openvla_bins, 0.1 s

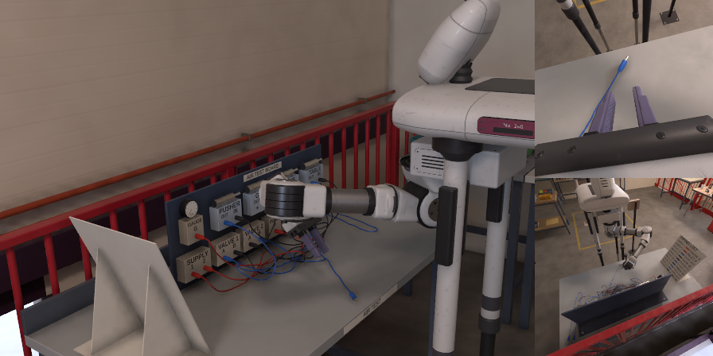R 150 208 1743, 53 83 -17, -62 25 -74, 28. Base. Camera 824, -4 -96 -29

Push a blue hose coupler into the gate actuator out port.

137 134 127 130 155 136 64 128 128 128
